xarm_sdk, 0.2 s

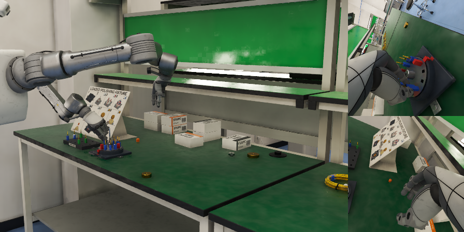R 661 -396 242, -5 8 -100, 75 66 2, 40, tips 14 23 134, 26 79 135, 7 79 135, -11 43 71. L 534 -170 65, 42 -25 -87, 34 93 -10, 0, tips 17 -41 134, 17 -63 135, 7 -48 68, -11 -47 60. Base. Camera -944 -1372 515, 86 47 -18, 48 -88 0
right.set_servo_cartesian([660.8, -395.7, 242.2, 178.8, -5.3, 131.7])
right.set_gripper_position(326)
right.move_thumb(14.0, 22.7, 133.8)
right.move_index(25.9, 78.8, 135.4)
right.move_middle(6.8, 78.6, 134.9)
right.move_ring(-10.7, 43.4, 71.2)
left.set_servo_cartesian([533.7, -170.5, 65.4, -173.3, 28.4, 163.2])
left.set_gripper_position(0)
left.move_thumb(17.1, -41.3, 133.6)
left.move_index(17.1, -63.2, 134.8)
left.move_middle(7.3, -48.4, 68.2)
left.move_ring(-10.7, -46.9, 60.2)
base.move(0.0, 0.0, 0.0)

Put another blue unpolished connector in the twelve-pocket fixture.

right.set_servo_cartesian([661.1, -395.9, 241.8, 178.9, -5.3, 131.7])
right.set_gripper_position(329)
right.move_thumb(14.2, 22.1, 133.3)
right.move_index(26.0, 78.5, 135.0)
right.move_middle(6.8, 78.3, 134.9)
right.move_ring(-10.7, 43.4, 71.0)
left.set_servo_cartesian([534.2, -170.5, 61.4, -173.3, 28.4, 163.3])
left.move_thumb(22.0, -81.1, 111.7)
left.move_index(26.1, -23.2, 110.8)
left.move_middle(7.2, -48.3, 68.1)
left.move_ring(-10.7, -47.0, 60.2)
